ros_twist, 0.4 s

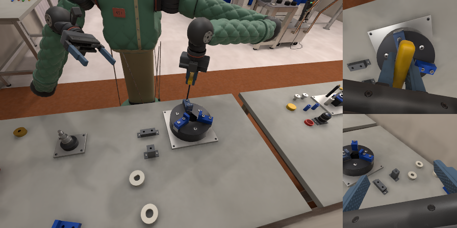R 620 -63 341, 67 65 -36, 74 -52 44, 110. L 592 284 223, 0 0 -100, 35 94 0, 17. Camera 1131 113 648, -64 12 -76, 11 99 6

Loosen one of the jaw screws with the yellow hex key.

right_twist: {linear: {x: -0.001, y: 0.000, z: 0.001}, angular: {x: 0.00, y: 0.00, z: 0.00}}
right_gripper: {position: 0.110}
left_twist: {linear: {x: -0.002, y: 0.000, z: -0.017}, angular: {x: 0.00, y: -0.01, z: -0.07}}
left_gripper: {position: 0.000}
